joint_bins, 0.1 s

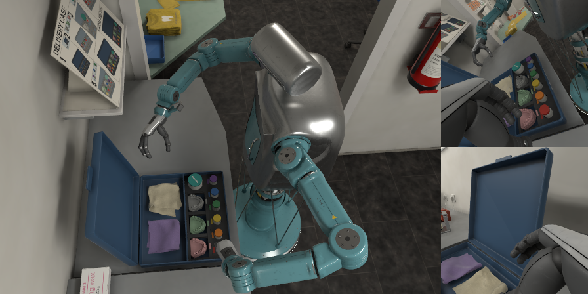R joints 58 33 -68 97 74 -33 38, 482 29 161, -23 69 -69, 89 43 13, 61, tips 15 9 124, 21 85 125, 4 85 125. L joints 61 116 -74 112 137 -63 -86, 252 462 203, 0 0 -100, -38 93 0, 31, tips 15 -24 124, 21 -70 125, 4 -69 125. Torso joints 379. Base. Camera 337 839 1454, -6 -54 -84, -100 5 4

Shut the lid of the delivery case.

125 129 132 123 141 132 122 164 128 128 128 128 128 128 128 128 128 128 128 128 128 128 128 128 82 128 128 128 128 128 128 128 128 128 128 128 128 128
